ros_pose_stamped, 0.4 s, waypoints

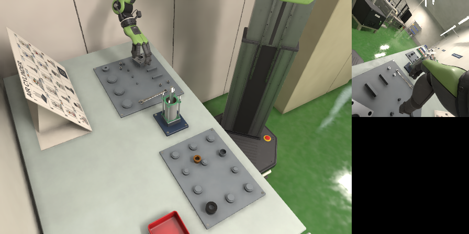R 222 -541 106, 31 4 -95, 53 82 21, 79, tips 15 0 124, 24 94 126, 6 94 126, -10 40 66. Base. Camera 1123 -170 881, -62 -14 -77, -26 97 3
pose: {position: {x: 0.2216, y: -0.5413, z: 0.1057}, orientation: {x: 0.289, y: 0.944, z: 0.065, w: 0.142}}
gripper: {position: 0.0795}
thumb: {thumb_x: 0.0147, thumb_y: -0.0003, thumb_z: 0.1243}
index: {index_x: 0.0242, index_y: 0.0944, index_z: 0.1257}
middle: {middle_x: 0.0065, middle_y: 0.0939, middle_z: 0.1257}
ring: {ring_x: -0.0099, ring_y: 0.0401, ring_z: 0.0663}
base: {forward: 0.0000, left: 0.0000, turn_left: 0.000}

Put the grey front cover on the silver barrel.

pose: {position: {x: 0.1335, y: -0.5797, z: 0.0642}, orientation: {x: 0.262, y: 0.949, z: -0.046, w: 0.167}}
gripper: {position: 0.0818}
thumb: {thumb_x: 0.0147, thumb_y: -0.0018, thumb_z: 0.1243}
index: {index_x: 0.0237, index_y: 0.0951, index_z: 0.1257}
middle: {middle_x: 0.0065, middle_y: 0.0957, middle_z: 0.1257}
ring: {ring_x: -0.0099, ring_y: 0.0401, ring_z: 0.0664}
base: {forward: 0.0001, left: 0.0000, turn_left: 0.000}
